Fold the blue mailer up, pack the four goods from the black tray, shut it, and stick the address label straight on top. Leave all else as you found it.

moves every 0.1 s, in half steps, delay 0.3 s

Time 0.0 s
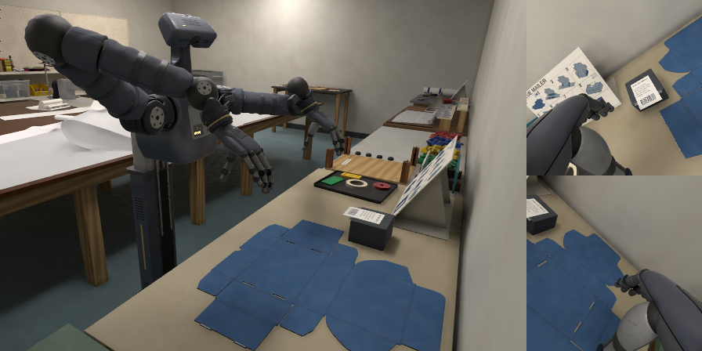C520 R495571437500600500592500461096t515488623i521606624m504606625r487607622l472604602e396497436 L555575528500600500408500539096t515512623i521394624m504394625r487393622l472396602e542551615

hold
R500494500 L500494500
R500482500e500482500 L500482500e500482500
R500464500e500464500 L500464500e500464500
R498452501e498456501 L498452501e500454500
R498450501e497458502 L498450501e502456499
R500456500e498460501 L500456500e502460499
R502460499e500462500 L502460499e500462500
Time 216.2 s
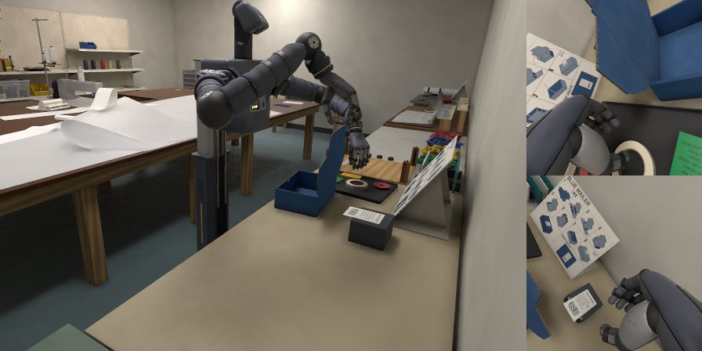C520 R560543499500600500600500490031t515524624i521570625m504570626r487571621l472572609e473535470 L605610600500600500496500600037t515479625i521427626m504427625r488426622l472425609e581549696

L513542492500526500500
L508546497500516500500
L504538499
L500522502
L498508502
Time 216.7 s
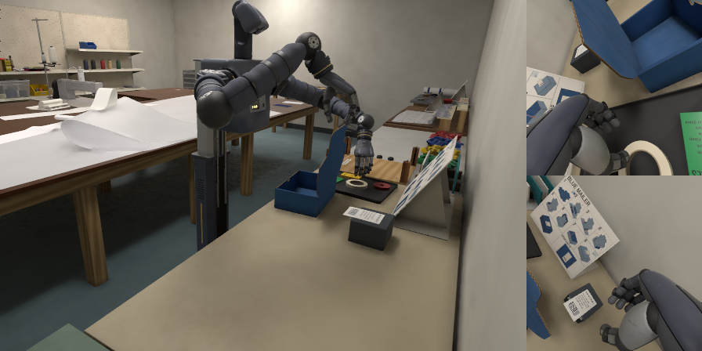C520 R560543499500600500600500490031t515524624i521570625m504570626r487571621l472572609e473535470 L609617597500600500524500597037t515479625i521427626m504427625r488426622l472425609e584554689

hold
hold
hold
hold
L500518500e503500495
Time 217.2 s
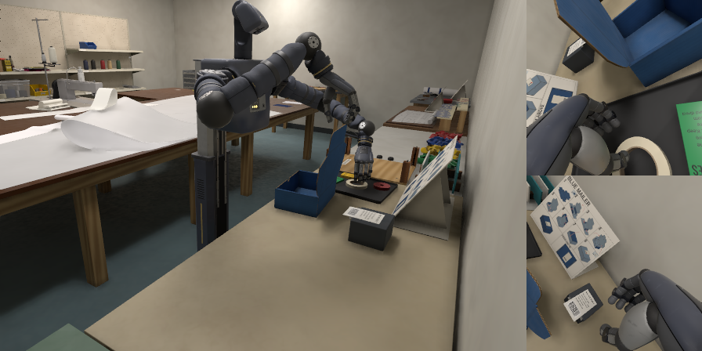C520 R560543499500600500600500490031t515524624i521570625m504570626r487571621l472572609e473535470 L609622597500600500527500596037t515479625i521427626m504427625r488426622l472425609e584556688

L500538500
L500546500
L500544500
L500526500
L500508500
hold
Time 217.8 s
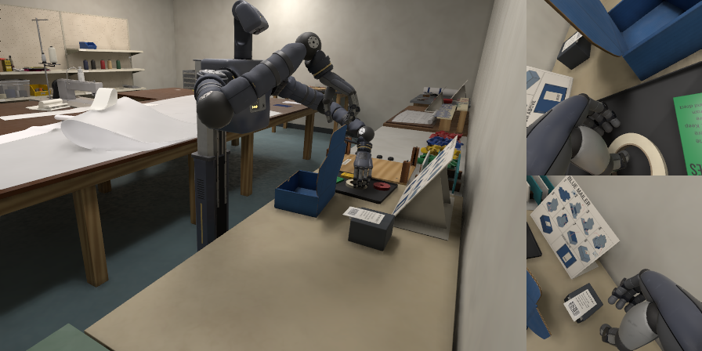C520 R560543499500600500600500490031t515524624i521570625m504570626r487571621l472572609e473535470 L609631597500600500527500596037t515479625i521427626m504427625r488426622l472425609e584559686

hold
Lt500495500i500504500m500504500r500505500l500504500
Lt500494500i500505500m500505500
Lt500494500i500505500r500506500l500504500
Lt500494500i500505500m500505500r500506500l500505500
Lt500494500i500505500m500505500r500506500l500505500
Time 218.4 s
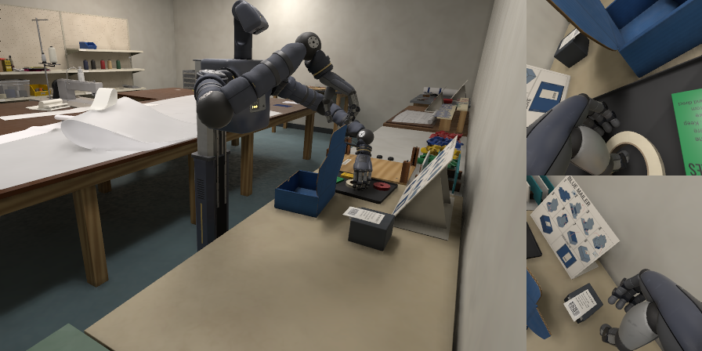C520 R560543499500600500600500490031t515524624i521570625m504570626r487571621l472572609e473535470 L609632597500600500526500596034t515478625i521429626m504429625r488429622l472427609e583559685

Lt500494500i500505500m500505500r500506500l500505500
Lt500494499i500506500m500505500r500506500l500506500
Lt500493499i500506500m500505500r500506500l500506500
Lt500494500i500506500m500505500r500506500l500506500
Lt500500499i500501500m500505500r500506500l500506500
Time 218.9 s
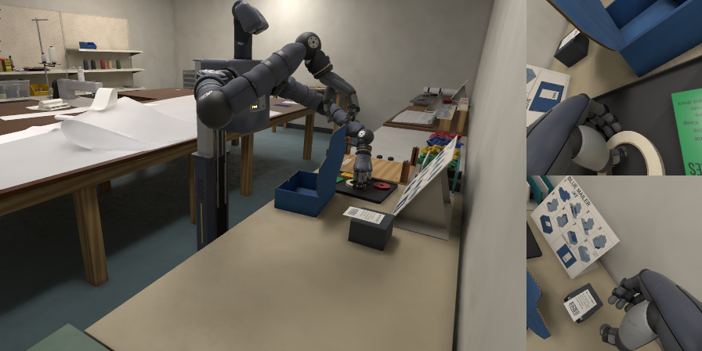C520 R559543499500600500600500491031t515524624i521570625m504570626r487571621l472572609e473535470 L609632597500600500526500596020t515471625i521437626m504437625r488438622l472434609e583559685

Lt500500499m500505500r500506500l500506500
Lt501491498i500505498m500501499r500503500
Lt501483496i500509498m500501499
Lt502478494i499511497m500502498
L500498500t502481494i499511496m500504498r500501499
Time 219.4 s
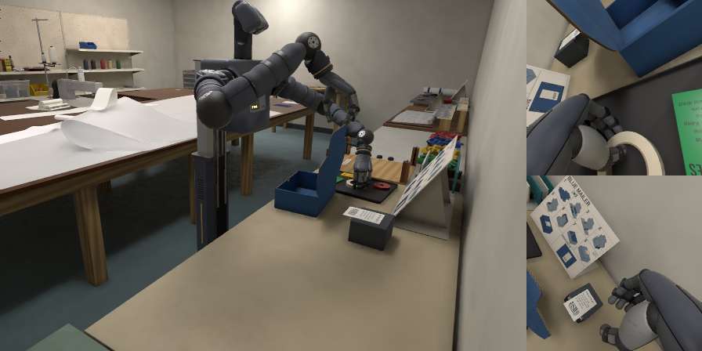C520 R559543499500600500600500490031t515524624i521570625m504570626r487571621l472572609e473535470 L609632597500600500527500596013t515470624i521441626m504443626r488448622l472444610e583559685

L500482500r500502498
L500458500
L500432500t501482494r500503499
L498422500t501487496i499509497m501503499r500501500
L498448500
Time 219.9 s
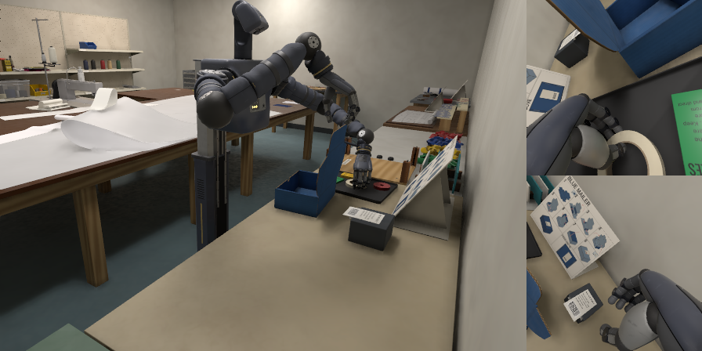C520 R560543499500600500600500490031t515524624i521570625m504570626r487571621l472572609e473535470 L609630597500600500527500596011t515467625i521441626m504442625r488448622l472445609e583559686

hold
L502500500
L502500500
L499496504
L485486529506502497500
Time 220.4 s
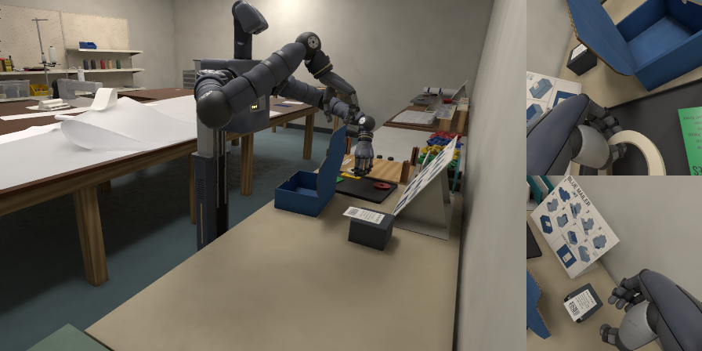C520 R559543499500600500600500490031t515524624i521570625m504570626r487571621l472572609e473535470 L609617597500600500527500596011t515467625i521441626m504442625r487448622l472445609e584554689

L472474558511506496500
L460464579515508495500
L451460586517508495500t500485495i500510497
L445458586519510494500t500483494i500511496m500504498
L440454582519510494500t501482494i499512496
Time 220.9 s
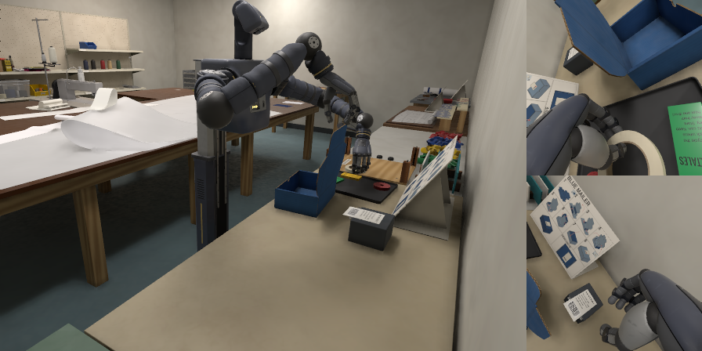C520 R560543499500600500600500490031t515524624i521570625m504570626r487571621l472572609e473535470 L606613605502600505529494595011t515467625i521441626m504442625r487448622l472445609e580548697

L437450577519510494500m500505498r501502499
L435446569521508494500
L441436543520508496500
L451430509518506497500
L456440459512502498500
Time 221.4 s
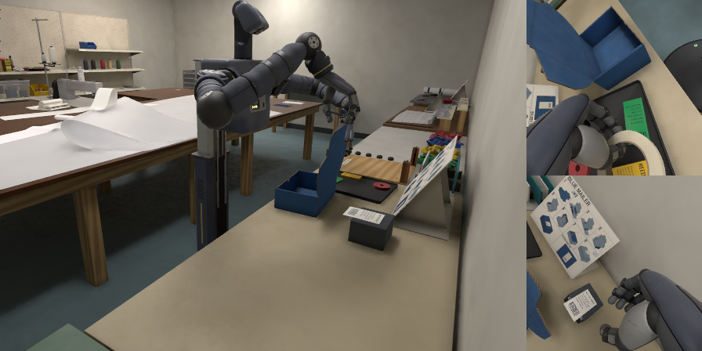C520 R560543499500600500600500490031t515524624i521570625m504570626r487571621l472572609e473535470 L591601628510597522536476590011t515467625i521441626m504442625r488448621l472445609e568534712

L456456419506500499500e569532434
L457466400504500499500e585538409
L456472396e584534395
L454476397502498500500e578528382
L453478399502498500500
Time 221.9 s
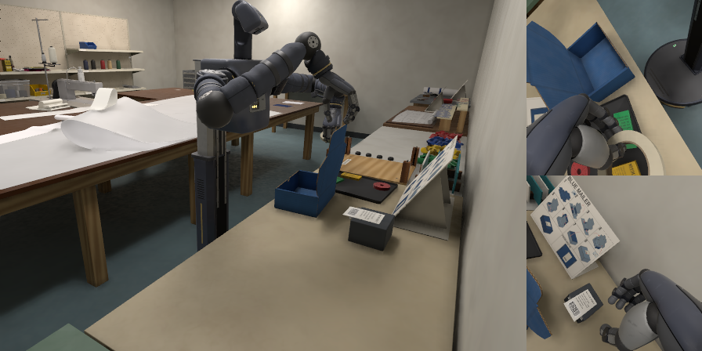C520 R560542499500600500600500490031t515524624i521570625m504570626r487571621l472572609e473534470 L577586622514594531538466586011t515467625i521441626m504442625r488448621l472445609e579538701

L453480399
L455482399
L454484397500500500500
L453488399
L453500409494500503500
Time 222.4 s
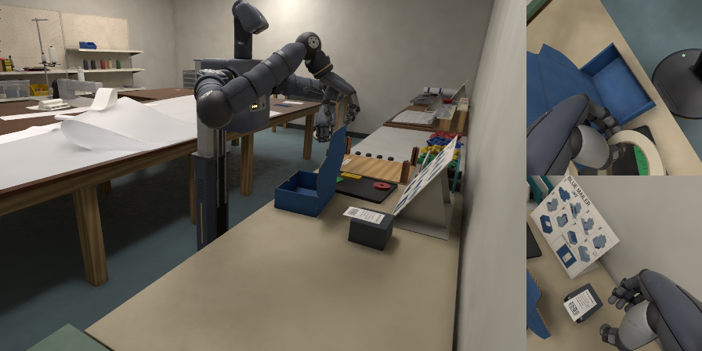C520 R560543499500600500600500490031t515524624i521570625m504570626r487571621l472572609e473534470 L565580594514593533537464586011t515467625i521441626m504442625r488448621l472445609e596544667

L458518424487502505500
L467548453477504510500
L476572480468504514500t500482494r500501500e482564548
L483590495464506515500e476574582
L486600501464506515500e465576586
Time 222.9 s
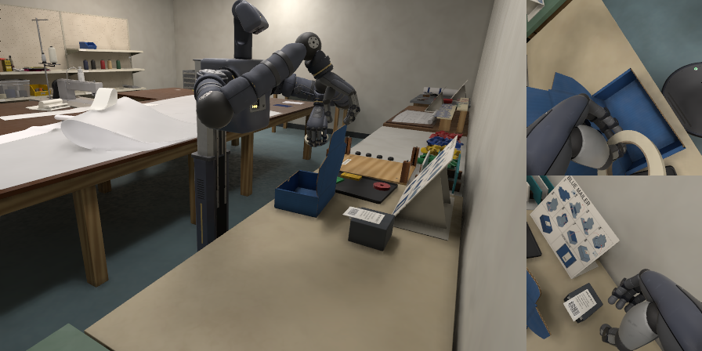C520 R559543499500600500600500490031t515524624i521570625m504570626r487571621l472572609e473534470 L554580571513594530538467587011t515467625i521441626m504442625r488448621l472445609e597546644

L488610502474504511500e461570572
L494612501485502507500
L498608502
L500600502496500501500
L500588502
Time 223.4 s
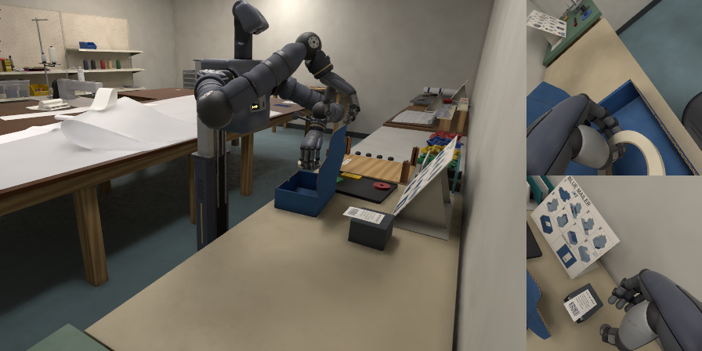C520 R560542499500600500600500490031t515524624i521570625m504570626r487571621l472572609e473535470 L548607567500600502544498590011t515467625i520441626m504442625r488448622l472445609e588567661

L500572502
L500546502
L498524502
L500510500
L500502500
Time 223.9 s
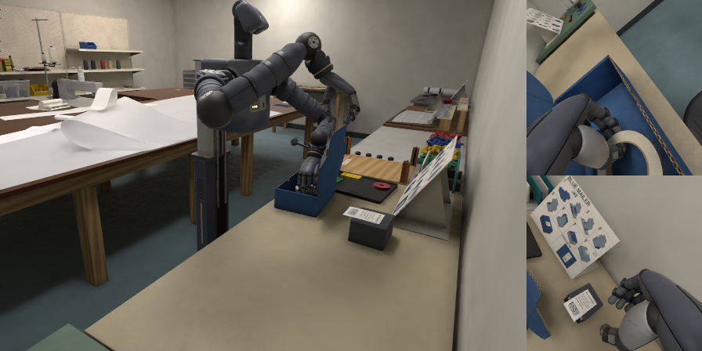C520 R560543499500600500600500490031t515524624i521570625m504570626r487571621l472572609e473535470 L548630567499600500544500590011t515467625i520441626m504442625r488448622l472445609e582576664

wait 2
Lt500491497i500506498m500502499r500501500
Lt500499500i500500501m500501500r500501500
Lt500501500i500498500m500498500r500498500l500498500
Lt500502500i500497500m500497500r500497500l500497500
Lt500503500i500495500m500496500r500495500l500495500
Lt500507500i500491500m500492500r500488500l500490500
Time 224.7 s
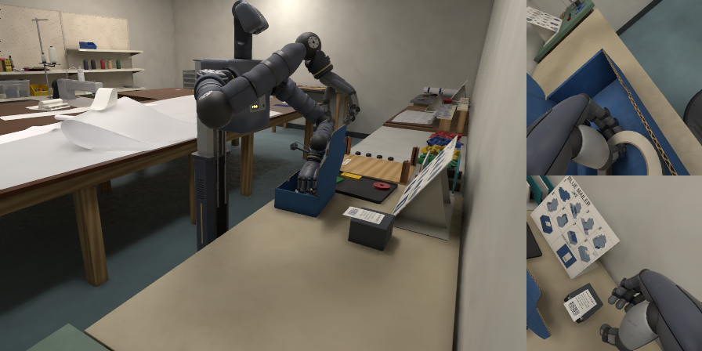C520 R559543499500600500600500490031t515524624i521570625m504570626r487571621l472572609e473535470 L548632567499600500544501590013t515469625i521441627m504442626r488448622l472445609e582576664

L500502500t500510499i500488499m500491500r500490499l500487500
Lt501510499i500488499r500490499l500489500
Lt501508499i500492499r500493500
hold
L500486500t500499500i501500500
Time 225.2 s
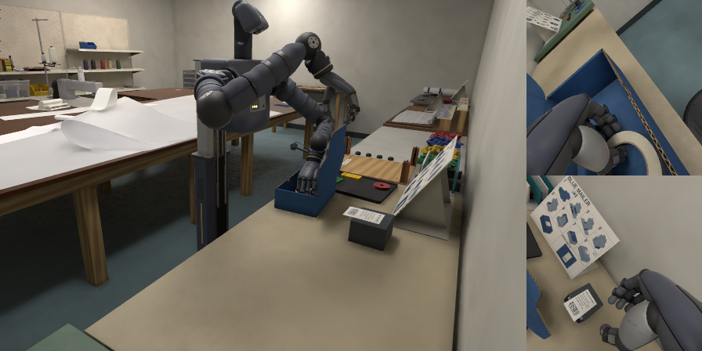C520 R559543499500600500600500490031t515524624i521570625m504570626r487571621l472572609e473535470 L548632567499600500544500590030t515476624i521431625m504432625r488435621l472432610e582576664

L500460500t500496501i500503501
L502442500
L500438500i500504500
L500436500t500494499m500501499
L500436500t499499500m500499500
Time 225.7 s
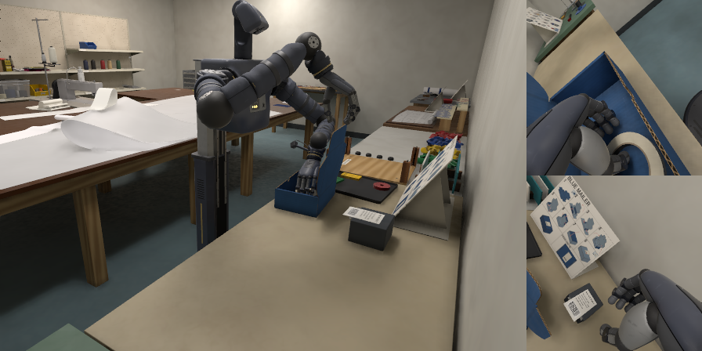C520 R560543499500600500600500490031t515524624i521570625m504570626r487571621l472572609e473535470 L548627567500600500544501590035t515479624i521427625m504430625r488430622l472428610e584574664

L500452500m500499500
L500476500
Lt500501500
hold
hold
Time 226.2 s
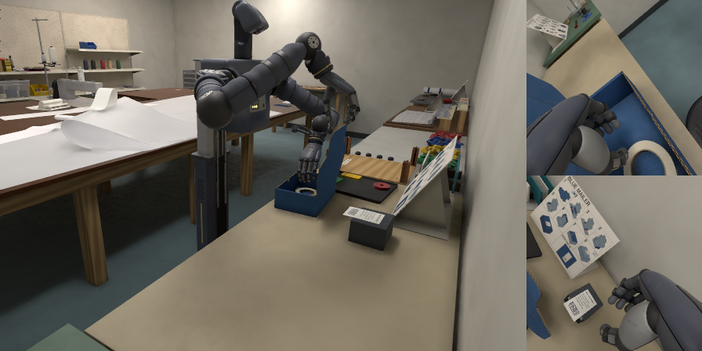C520 R560543499500600500600500490031t515524624i521570625m504570626r487571621l472572609e473535470 L548612567500600500544500590031t515476624i521430625m504430625r488430622l472428610e587569663

L513490528t500509500i500491500m500492500r500491500l501490500
L527478558t500517500i500483500m500483500r500483500l500482500
L537472579500498500500t500520500i500481500m500481500r500481500l501484499
L541470588500496500500e490438598
L543470592500494500500l500496498e479434604
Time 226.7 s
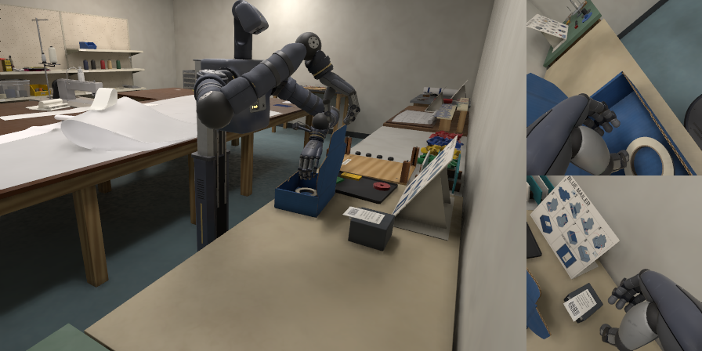C520 R560543499500600500600500490031t515524624i521570625m504570626r487571621l472572609e473535470 L550610571500600500544500590042t515481624i521425625m504425625r488424622l472422610e587568665

L545472591502494500500
L545478591502490500500
L545482589500486500500
L542498584502478502500
L540512572502470502500
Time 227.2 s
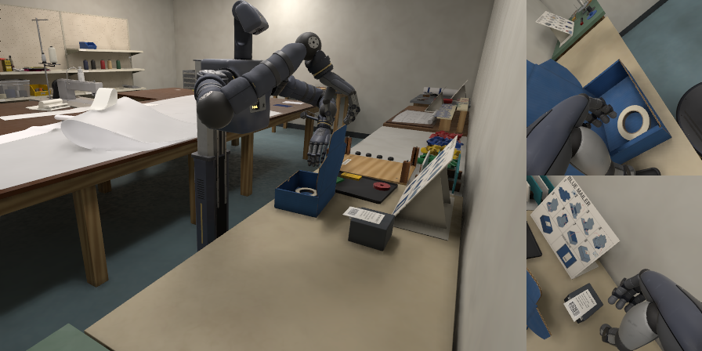C520 R560543499500600500600500490031t515524624i521570625m504570626r487571621l472572609e473535470 L563602597500600500539500592075t515498624i521409625m504409625r488408622l473410609e580549697

L536520554502466500500
L532524539502464500500
L528526529500464500500
L525524526500464500500
L524524522500464500500
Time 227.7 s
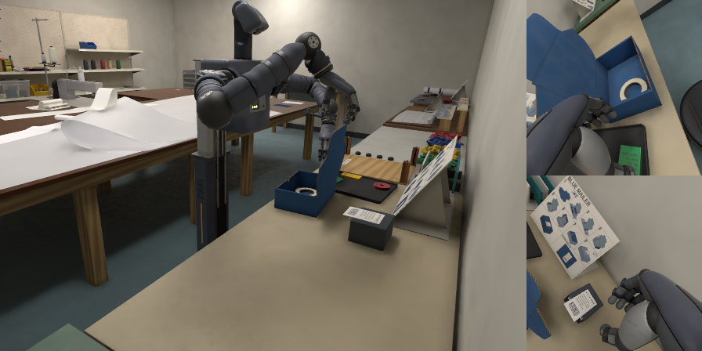C520 R559543499500600500600500490031t515524624i521570625m504570626r487571621l472572609e473535470 L573604613500600500516500599075t515498624i521409625m504409625r488408622l473411609e568537712

L524524518502464500500
L523522516502464500500
L523522512500464500500
L522522510500464500500
L523520506502464500500
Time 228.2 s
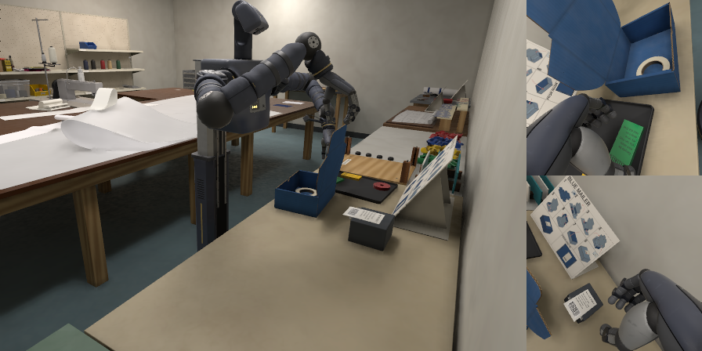C520 R560543499500600500600500490031t515524624i521570625m504570626r487571621l472572609e473535470 L580611620499600501478499598075t515498624i521409625m504409625r488408622l473411609e563533716

L525516503502464500500
L525514502500464500500
L524512498500464500500
L525510491500464498500
L522510478500468498500
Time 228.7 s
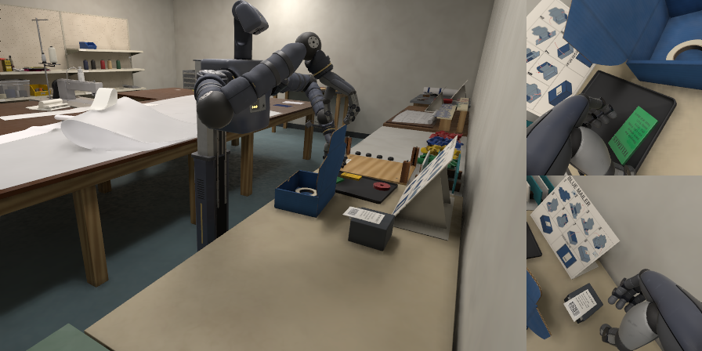C520 R560543499500600500600500490031t515524624i521570625m504570626r487571621l472572609e473535470 L587616621499600501447498585075t515498624i521409625m504409625r488408622l473411609e565536715

L518514464500474498500
L509522472500486498500
L502530489
L498522500e505506493
hold
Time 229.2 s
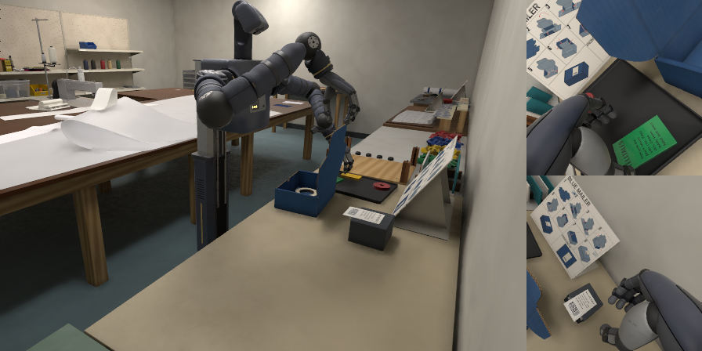C520 R560543499500600500600500490031t515524624i521570625m504570626r487571621l472572609e473535470 L592620615500600500428499569075t515498624i521409625m504409625r488408622l473411609e569546709

hold
hold
L500518500
L500536500
L500544500
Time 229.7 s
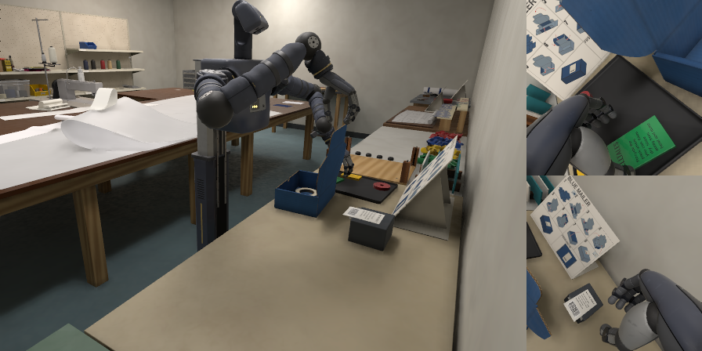C520 R560543499500600500600500491031t515524624i521570625m504570626r487571621l472572609e473535470 L592623615500600500428500569075t515498624i521409625m504409625r488408622l473411609e570546708

L500540500
L500524500
hold
hold
Lt500494500i500506500m500505500r500504500l500504500
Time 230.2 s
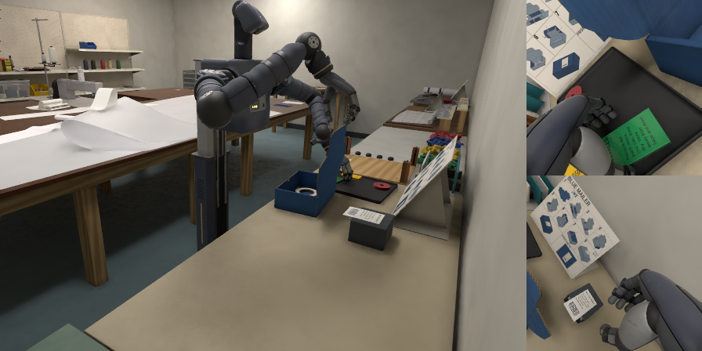C520 R560543499500600500600500490031t515524624i521570625m504570626r487571621l472572609e473535470 L592632615500600500428500569075t515498624i521409625m504409625r488408622l473411609e570551707

Ll500504500
Lt500495500i500506500r500504500l499502500
Lt500495500i500505500m500505500r500505500l499498499
Lt500495500i500506500m500505500r500505500l499497498
Lt500495500i500505500m500505500r500505500l499494498
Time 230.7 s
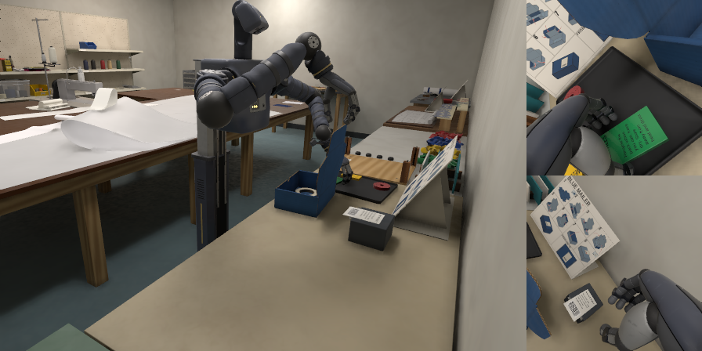C520 R560543499500600500600500490031t515524624i521570625m504570626r487571621l472572609e473535470 L592632615500600500428500569066t515494624i521415625m504412625r488412622l474418611e570551707

Lt500495500i500505500m500505501r500505500l499492498
Lt500495500i500505500m500504501r500505500
L500504502t500495500i500505500m500505500r500505500
L498504502500498500500t501500500i500499500m500505500r500505500
Li500499500m500505500r500501500
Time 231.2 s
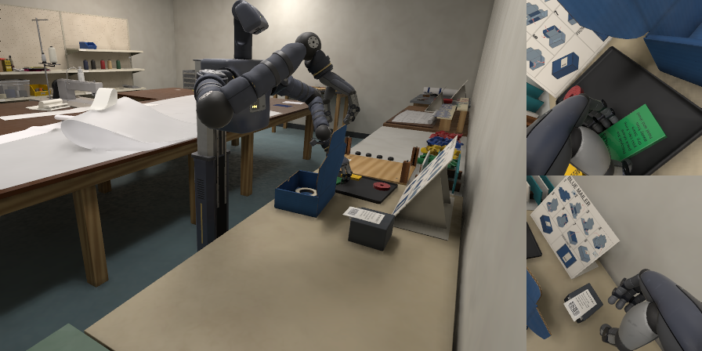C520 R559543499500600500600500490031t515524624i521570625m504570626r487571621l472572609e473535470 L592632615500600500428500569054t515489624i521422625m504419625r488420622l473412609e570551707

Lt500499500i500501500m500499500l500499500
Lt500491500i500504500m500501500r500501500
Lt500485499i500507499m500502500
Lt501480498i500510499m500504499r500503499l500501500
Lm500505499
Li499510499m500506499l500499500
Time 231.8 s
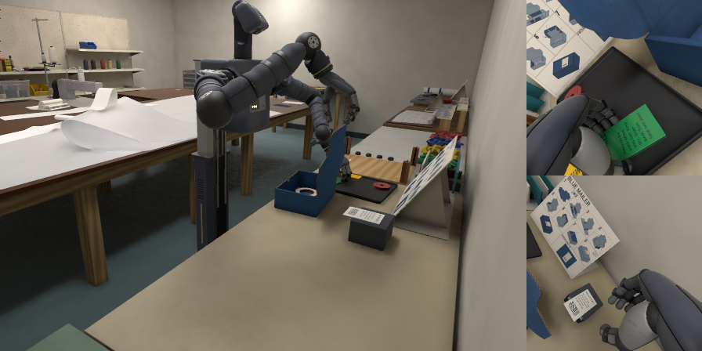C520 R559543499500600500600500490031t515524624i521570625m504570626r487571621l472572609e473535470 L592632615500600500427500569053t515489624i521422625m504422625r487422622l473410609e570551707

hold
hold
hold
hold
hold
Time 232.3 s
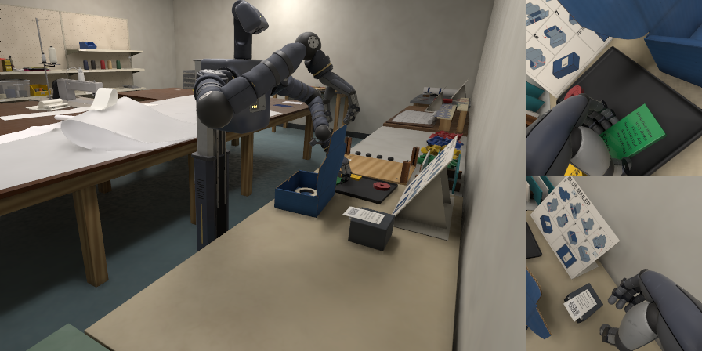C520 R559543499500600500600500490031t515524624i521570625m504570626r487571621l472572609e473535470 L592632615500600500427500569050t515488624i521423625m504423625r487423621l473411609e570551707

L500492502t500481497
L500470502
L502444500
L500426500
L498434500
L498466500
hold
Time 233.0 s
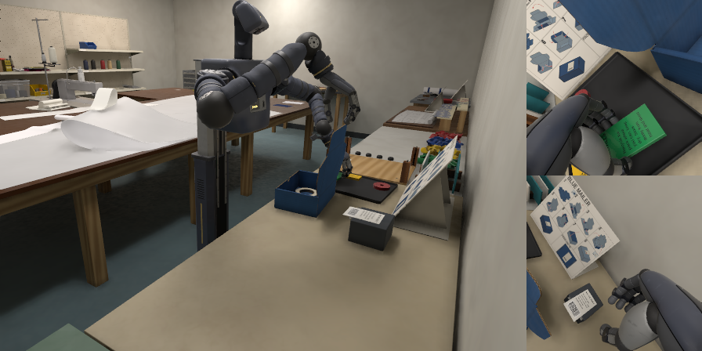C520 R560543499500600500600500490031t515524624i521570625m504570626r487571621l472572609e473535470 L592624616500600500427500569050t515487624i521423626m504423625r487423621l473411609e570548708

Lt499482498i500511498
hold
L499494504502506502500
L498484513509516502500
L498474521513526504500
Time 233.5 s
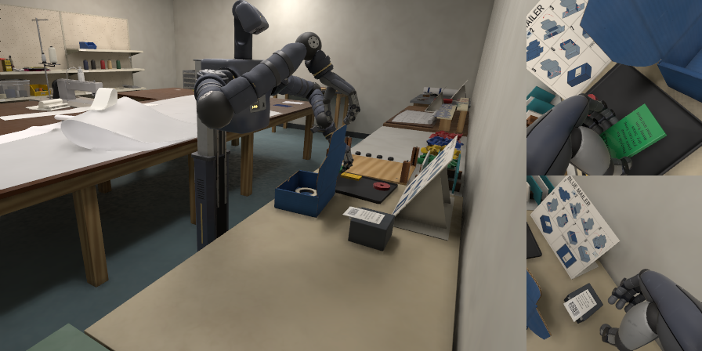C520 R560543499500600500600500490031t515524624i521570625m504570626r487571621l472572609e473535470 L592617616500600500427500569050t514488624i521423625m504423625r487423621l473411609e569544710

L496470523515532505500
L495470525517534505500
L492470524517534505500
L492470522515534505500
L491470520515536505500
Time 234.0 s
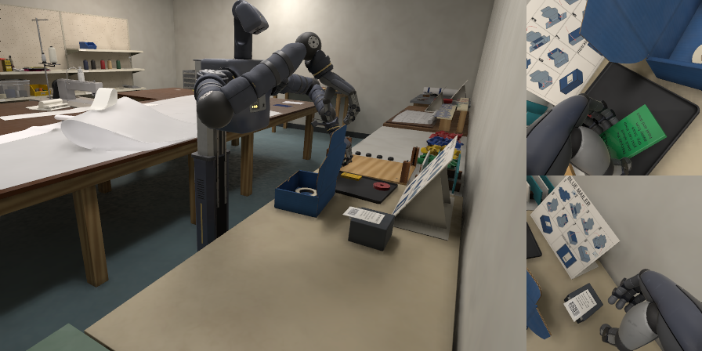C520 R560543499500600500600500490031t515524624i521570625m504570626r487571621l472572609e473535470 L591612620498599510443490581050t514488624i521424625m504423625r487423621l473411609e568539712

L491472518515536505500
L491474518516536507500
L489474516515536505500
L486474515515536505500
L486474515515536505500
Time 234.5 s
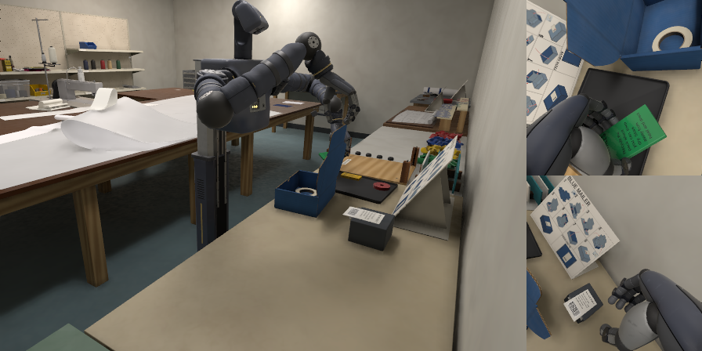C520 R560543499500600500600500490031t515524624i521570625m504570626r487571621l472572609e473535470 L588603627500596527476474594050t514488624i521424625m504423625r487423621l473411609e567534713

L484476515513536506500
L482478513513536506500
L476480511511536506500
L465488486507528505500
L453500446499516504500e541530458
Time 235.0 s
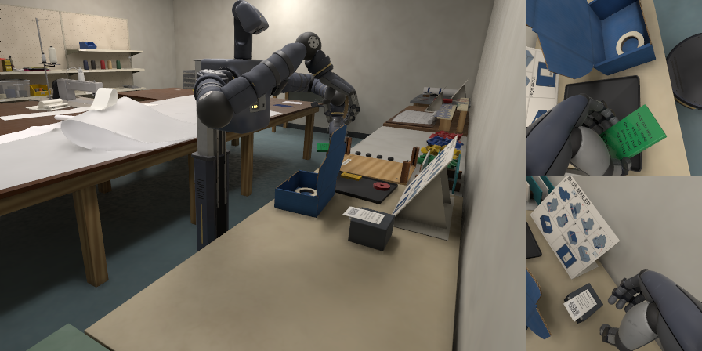C520 R560543499500600500600500490031t515524624i521570625m504570626r487571621l472572609e473535470 L585596632507592538510462592050t514488624i521424625m504423625r487423621l473411609e569534712

L448510414494506503500e557542436
L445514402492502503500
L447514400492500501500
L447514402492500501500
L447512402490502502500
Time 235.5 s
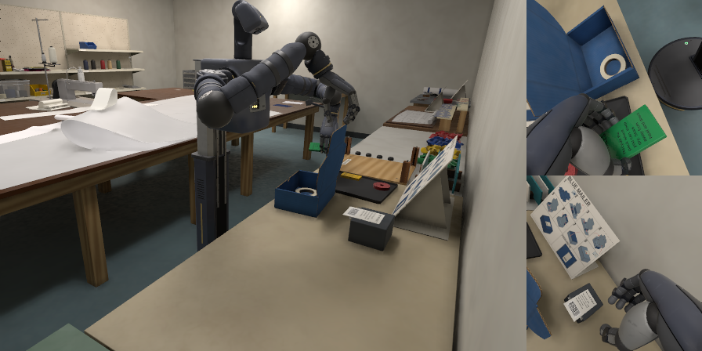C520 R560543499500600500600500490031t515524624i521570625m504570626r487571621l472572609e473534470 L572597617509593536524463590050t514488624i521424625m504423625r487423621l473411609e580543699

L448512404488502502500
L449514402488502502500
L451516401489502504500e518540399
L454514403487504505500
L461512399481508506500
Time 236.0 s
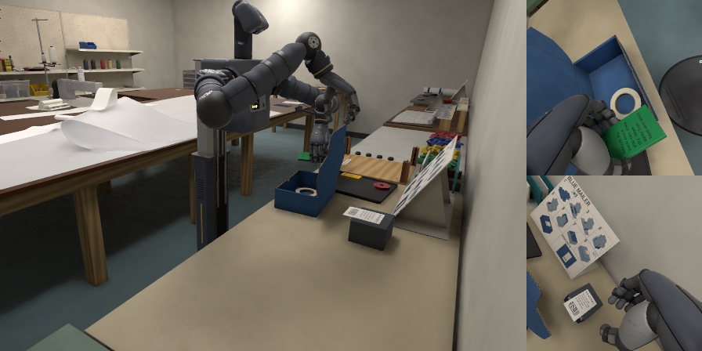C520 R560543499500600500600500490031t515524624i521570625m504570626r487571621l472572609e473534470 L559600593508595529526470592050t514488624i521424625m504423625r487423621l473411609e589555677

L471512398477514508500
L483512395473518509500
L493526406475518509500
L501548427479516506500
L502572455485512505500
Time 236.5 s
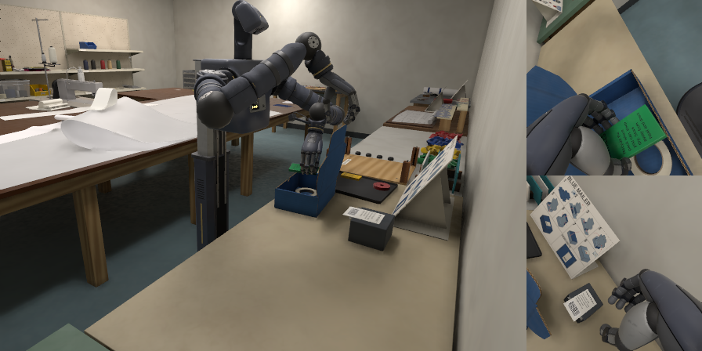C520 R559543499500600500600500490031t515524624i521570625m504570626r487571621l472572609e473535470 L548604562503599511536488592050t514488624i521424625m504423625r487423621l473411609e589567649

L503588481
L502590498
L501582504
L501562504
L502538502
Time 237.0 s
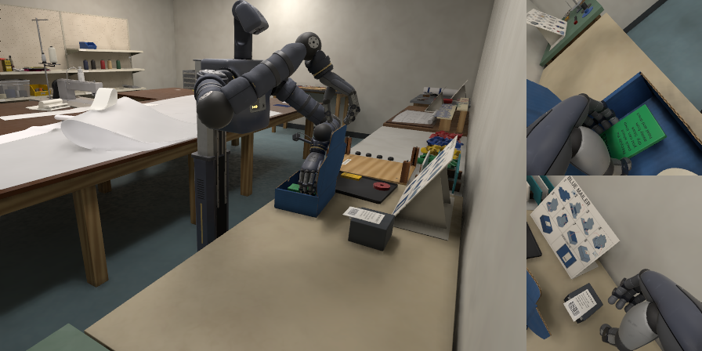C520 R560543499500600500600500490031t515524624i521570625m504570626r487571621l472572609e473535470 L548623550500600501544499590050t514488624i521424625m504423625r487423621l473411609e583577646

L502518500
L500506500
Lt501481497i500509499r500502500
hold
hold
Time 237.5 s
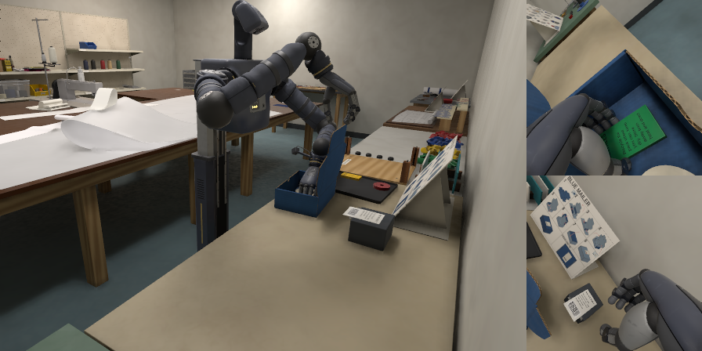C520 R559543499500600500600500490031t515524624i521570625m504570626r487571621l472572609e473535470 L548632550500600500544500590050t514488624i521424625m504423625r487423621l473411609e581580647

Lt500490499i500504499m500502499r500501500
Lt500500501i499500500m500501500r500500499l500499500
Lt500502500i500499500m500499500r500498500
Lt500503500i500498500m500497500r500497500l500497499
Lt500503500i500496500m500496500r500496500l500496499
Lt500507500i500489500m500490500r500491500l500493497
Lt501508500i500487500m500489500r500492500l500495498
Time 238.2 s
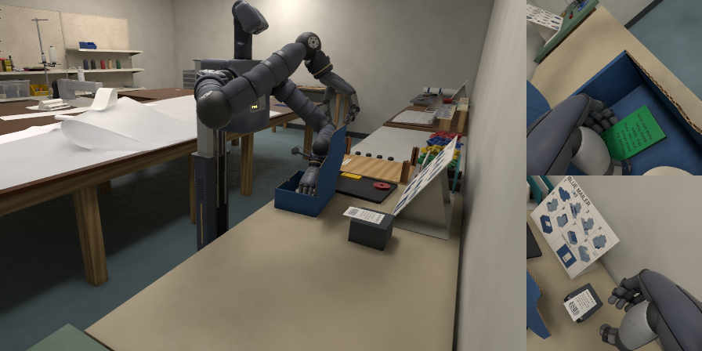C520 R559543499500600500600500490031t515524624i521570625m504570626r487571621l472572609e473535470 L548632550500600500544500590054t514491624i521422625m504422625r487421621l473410609e581580647

Li500489500m500490500l500497499
Lt501502500i500493500m501493501r500498500l500501500
Lt501499500i500499500m501497501l500503501
Lt501491500i500507500m500502500l500504502
Lt501484500i500512500m500505500
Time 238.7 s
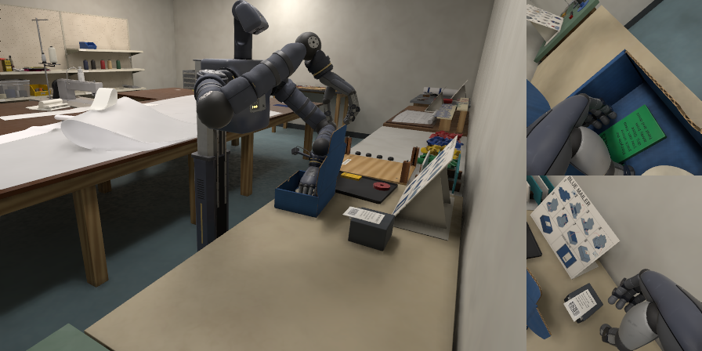C520 R560543499500600500600500490031t515524624i521570625m504570626r487571621l472572609e473535470 L548632550500600500544500590074t515498625i521409625m504411625r487412621l473405607e581580647

Lt501482500i500511500m500506500
Lt500486499i500505500m500504500
L500488502t500495499i500499500m500500501
L500464500t500502500i500502500m500505500r500513500l500514501
L502442500t500506500i500502500m500505500
L500434500
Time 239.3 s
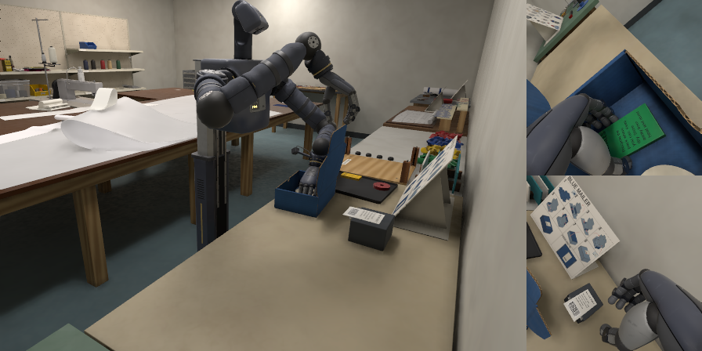C520 R559543499500600500600500490031t515524624i521570625m504570626r487571621l472572609e473535470 L548632550500600500544500590054t515486625i521419625m504416625r487411621l473409609e581580647

L500434500t500505500i500496500m500498500r500495500l500501500
L498436500t500506500i500492500m500491500r500488500l500488500
L500450500m500492500r500489500
L500476500e509484496
Ll500497499
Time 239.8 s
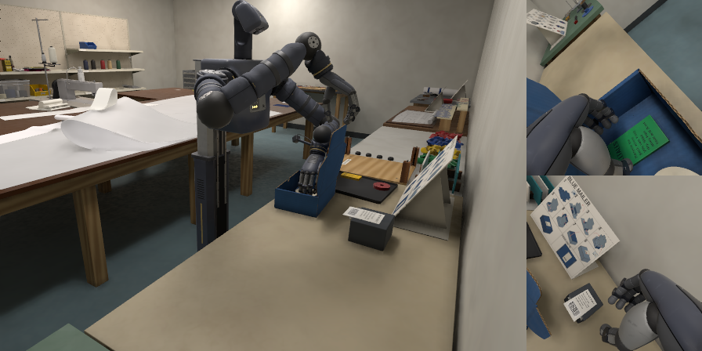C520 R560543499500600500600500490031t515524624i521570625m504570626r487571621l472572609e473535470 L548616550500600500544500590059t515491624i521417625m504418625r487419622l473422610e585574646

hold
hold
L494464503504502497500t500508500i500492500m500492500r500492500l500492497
L487428505509506494500t500511500i500488500m500488500r500488500l500489495
L482404503513508492500l500492496
